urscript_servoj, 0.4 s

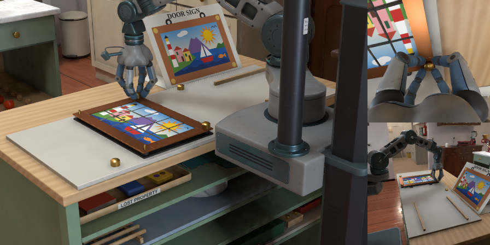R joints 39 -58 54 67 0 59 76, 659 60 850, 0 0 -100, 55 -84 0, 27, tips 0 -23 156, 24 0 157, 0 23 157, -22 0 156. Torso joints 590. Base. Camera -838 1086 1493, 72 -58 -38, -64 -77 -2
servoj([0.6813, -1.0198, 0.9376, 1.1721, 0.0058, 1.0289, 1.3236])
rq_move(211)
set_thumb([0.000, -0.023, 0.156])
set_index([0.024, 0.000, 0.157])
set_middle([0.000, 0.023, 0.157])
set_ring([-0.022, 0.000, 0.156])
set_torso([0.590])
set_base([0.000, 0.000, 0.0000])

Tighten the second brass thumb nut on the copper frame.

servoj([0.7146, -1.0553, 0.9557, 1.1346, -0.0029, 1.0466, 0.3559])
rq_move(209)
set_thumb([0.000, -0.024, 0.156])
set_middle([0.000, 0.025, 0.157])
set_ring([-0.024, 0.000, 0.156])
set_torso([0.589])
set_base([0.000, 0.000, -0.0003])
